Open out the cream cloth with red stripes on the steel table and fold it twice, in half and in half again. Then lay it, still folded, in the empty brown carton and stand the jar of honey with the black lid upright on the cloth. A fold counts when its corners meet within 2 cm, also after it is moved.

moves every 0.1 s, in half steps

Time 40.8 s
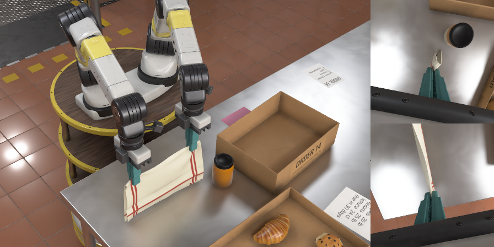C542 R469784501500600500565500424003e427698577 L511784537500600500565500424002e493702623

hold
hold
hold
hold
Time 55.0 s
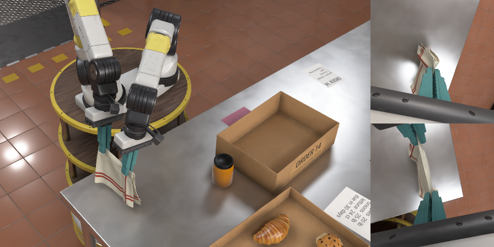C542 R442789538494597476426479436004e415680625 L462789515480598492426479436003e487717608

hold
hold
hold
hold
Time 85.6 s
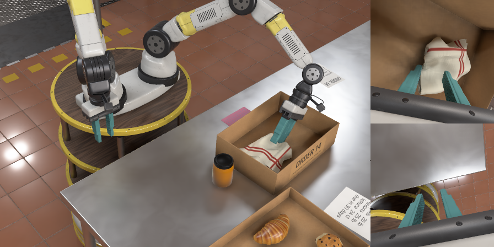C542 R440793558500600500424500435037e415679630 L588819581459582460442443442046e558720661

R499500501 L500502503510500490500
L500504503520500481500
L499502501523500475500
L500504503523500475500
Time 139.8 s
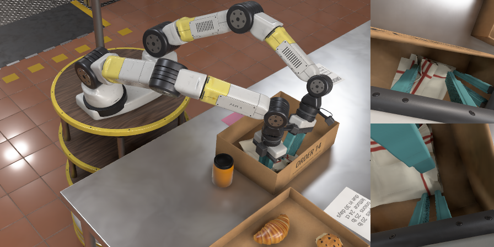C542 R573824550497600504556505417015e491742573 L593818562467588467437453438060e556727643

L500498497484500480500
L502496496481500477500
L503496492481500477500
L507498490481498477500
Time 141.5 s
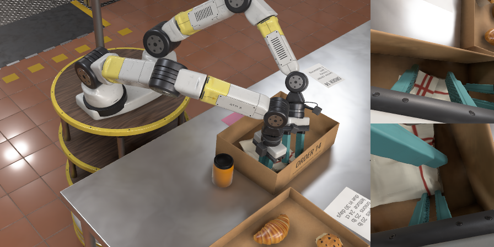C542 R573824550497600504556505417015e491742573 L598819557497581441423460450060e554716657

L497502500
hold
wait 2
L500500503
L501500504
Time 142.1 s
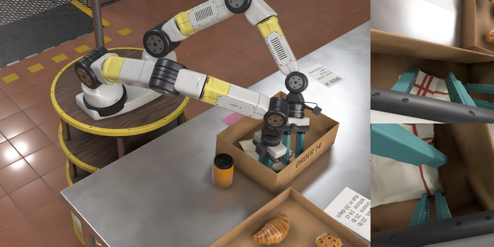C542 R573824550497600504556505417015e491742573 L598819557497581441423460450059e554716657

L504500507
L504500510
L505500511
L505500511
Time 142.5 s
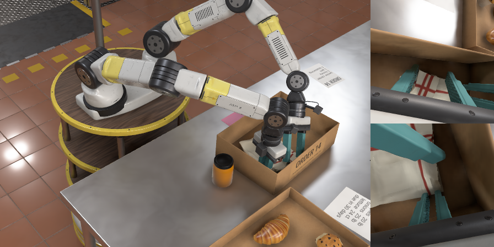C542 R573824550497600505556505417015e491742573 L599819559497581441423460450059e555716658

hold
hold
hold
R496484501
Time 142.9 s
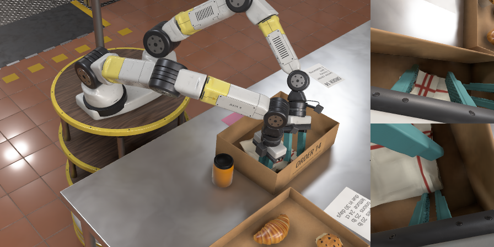C542 R573824550497600505556505417015e491742573 L600819559497581441423460450059e555716659

R496470504501498499500
R502472514507494490500
R511484520513492479500
R515488525518490475500
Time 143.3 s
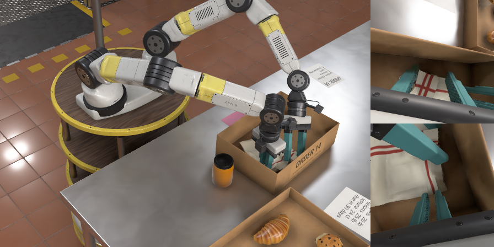C542 R575819553507599511560505420015e487738570 L600819559497581441423460450059e555716658

R518490527518488475500
R519492529516488476500
R518494527516490479500
R516502523510494488500
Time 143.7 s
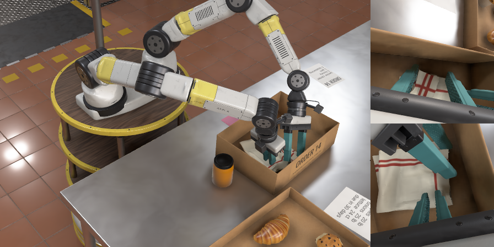C542 R579818559520595524567504426015e481738565 L600819559497581441423460450059e555716659

R514512517
R508514512
R501514504 L499500501
R497512503
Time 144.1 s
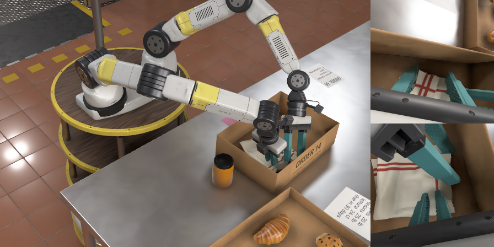C542 R581821561521595525567504426015e482741565 L600819559497581441423460450059e555716658

R497510503
hold
R497500500
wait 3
R497500500
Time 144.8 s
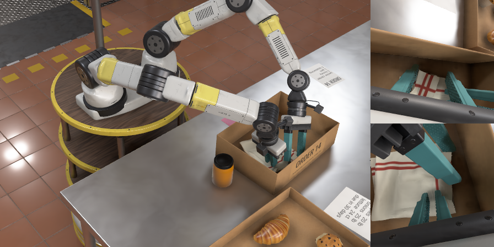C542 R581822561521595525567504426015e482741565 L600819559497581441423460450059e555717658

R496500498
R494500497
R490500495
R488498493
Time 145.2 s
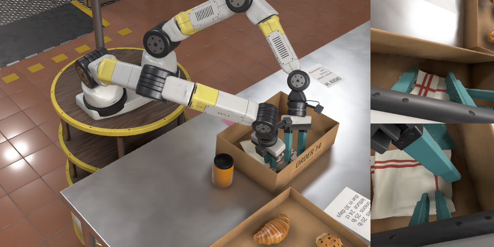C542 R580823560521595525567504426015e481741564 L600819559497581441423460450059e555717658

R488498490
R488500493
R489500494
R492498494
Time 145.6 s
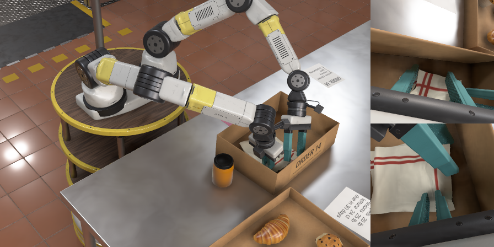C542 R578823558521595525567504426015e480740563 L600819559497581441423460450059e555717658

hold
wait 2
R497496503
R497490503
R499480501e500504497
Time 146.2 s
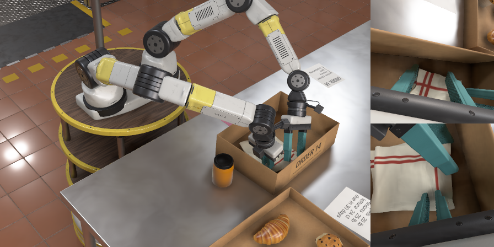C542 R578822558521595525567504426015e479740563 L600819559497581441423460450059e555717658

R499474501
R497482503
hold
hold
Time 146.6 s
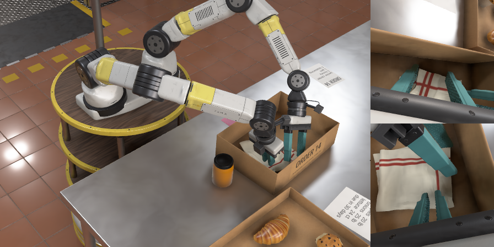C542 R578819558521595525567504426015e479739563 L600819559497581441423460450059e555717658

R497498500
L499500501500500500471
L503498506
L511496512501500499500
L518496516503500500500
L521496519506500503500
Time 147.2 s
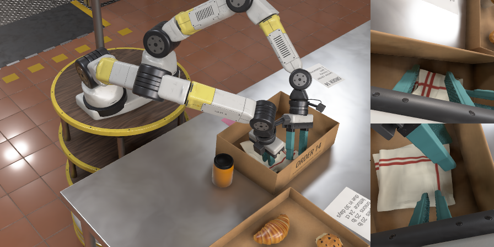C542 R578819558521595525567504426015e479739563 L602819561497581442423461450045e556717659

L520498525513498505500
L520496528520496506500
L512496527527496508500
L503496527531496509500
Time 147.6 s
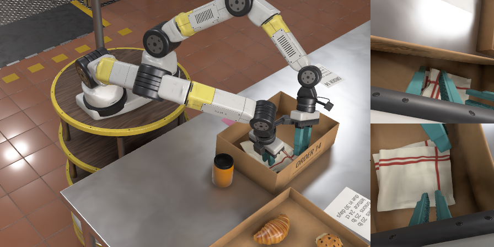C542 R578818558521595525567504426015e479739563 L606818566494587451426463444030e554718654

L494494522532496511500
L489496521532498511500
L485498519532498511500
L481500518529498511500
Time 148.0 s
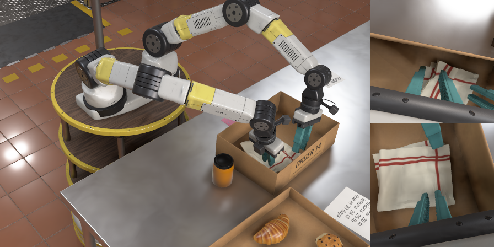C542 R578818558521595525567504426015e479739563 L605818572486596475430473434030e552722644

L486498511518500508500
hold
hold
hold
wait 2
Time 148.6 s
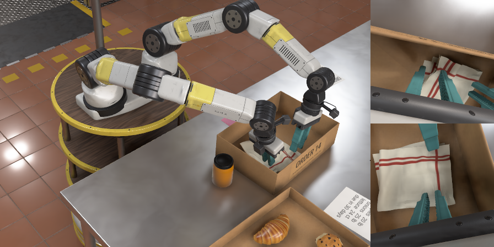C542 R578818558521595525567504426015e479739563 L604818573483597483431476432030e552724640

R494506497 L494508500500500500488
R490516493 L490516498
R490518493 L490518498
R493514498 L493514498
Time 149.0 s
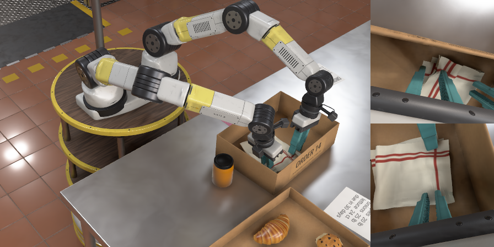C542 R577821556521595525567504426015e478740562 L603821572483597483431476431030e552725640

R496510501 L496510498
R497508500 L499508499
hold
R499502501 L499500501
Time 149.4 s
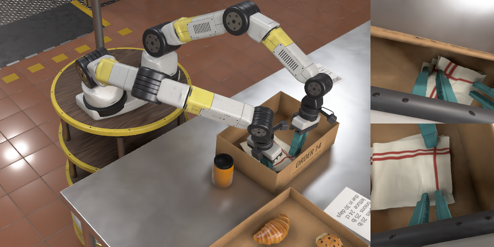C542 R577823556521595525567504426015e478741561 L602823572483597483431476432018e552726639

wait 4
R499502501 L497500500
L493500498
L492500497
L492500494
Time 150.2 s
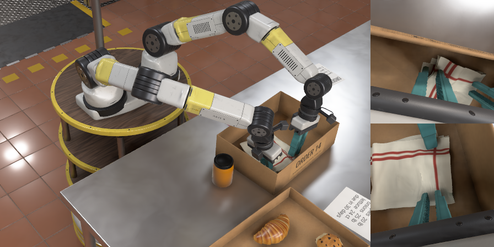C542 R577823556521595525567504426014e478741562 L602823572483597483431476431018e552726639

L490500493
L489500494
L490498495
hold
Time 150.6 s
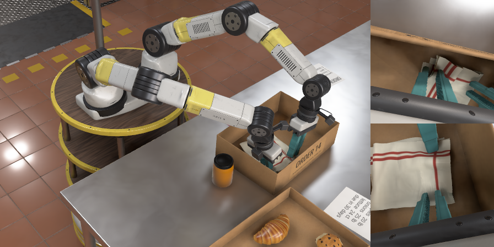C542 R577823556521595525567504426014e478741562 L601823570483597483431476432018e551725638

L496500498
hold
hold
L497500500504500493500
L497502500512500486500
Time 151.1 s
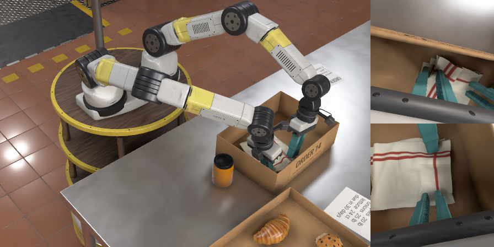C542 R577823556521595525567504426014e478741562 L600823570483597484431477431018e551725637

L496504501515500483500
L497504503515500486500
L501502504510500490500
L504500507
